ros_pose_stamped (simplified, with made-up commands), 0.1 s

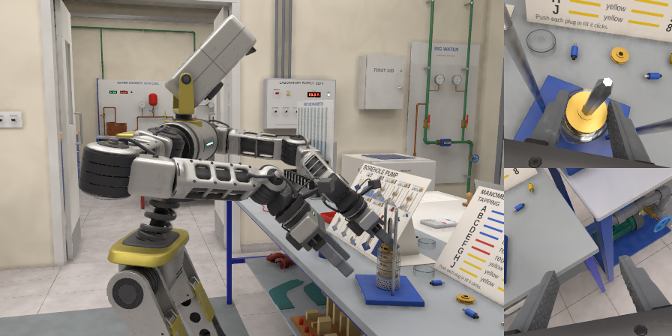R 453 -360 187, 72 1 -69, 1 -100 0, 65. L 593 -44 134, 70 16 -70, 23 -97 0, 41. Base. Camera 381 -1194 476, -12 98 -13, 99 13 1
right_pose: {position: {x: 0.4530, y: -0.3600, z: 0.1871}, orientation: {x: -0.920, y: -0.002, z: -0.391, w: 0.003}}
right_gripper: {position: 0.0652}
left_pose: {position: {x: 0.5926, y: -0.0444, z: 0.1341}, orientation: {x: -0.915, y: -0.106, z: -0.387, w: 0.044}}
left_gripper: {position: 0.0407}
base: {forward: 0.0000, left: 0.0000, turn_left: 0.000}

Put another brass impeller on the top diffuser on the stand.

right_pose: {position: {x: 0.4532, y: -0.3598, z: 0.1874}, orientation: {x: -0.921, y: -0.002, z: -0.391, w: 0.003}}
left_pose: {position: {x: 0.5927, y: -0.0444, z: 0.1340}, orientation: {x: -0.915, y: -0.106, z: -0.387, w: 0.044}}
left_gripper: {position: 0.0557}
